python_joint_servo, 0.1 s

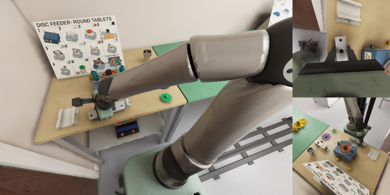R joints 82 20 129 138 -21 25 -40, 320 262 36, 28 44 -85, 93 10 35, 36. Torso joints 330. Base. Camera 4 128 485, 59 -18 -79, -29 -96 0
arm.servo_j([1.432, 0.357, 2.248, 2.408, -0.366, 0.442, -0.693])
arm.gripper.move(0.036)
torso.move(0.330)
base.move(0.000, 0.000, 0.000)

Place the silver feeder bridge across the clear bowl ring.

arm.servo_j([1.456, 0.379, 2.289, 2.381, -0.367, 0.494, -0.688])
arm.gripper.move(0.000)
